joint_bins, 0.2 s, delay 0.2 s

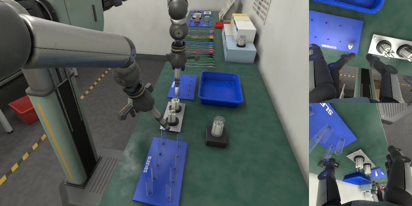R joints 108 52 -125 137 -47 -13 15, 398 -133 104, 17 33 -93, -89 46 0, 126, tips 0 -75 145, 23 74 147, 0 74 147, -23 74 147. L joints 106 31 -115 116 -72 5 -91, 456 147 112, 1 4 -100, 10 -99 -4, 26, tips 0 23 145, 23 -98 133, 0 -21 146, -23 -103 129. Torso joints 730. Base. Camera 560 -671 568, -21 79 -58, 97 24 -3

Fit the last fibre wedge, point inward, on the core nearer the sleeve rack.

128 128 128 128 128 128 128 255 128 128 128 128 128 128 128 128 128 128 128 128 123 136 125 128 131 123 135 53 128 128 128 128 128 128 128 128 128 128 128 128 128 128 128 128
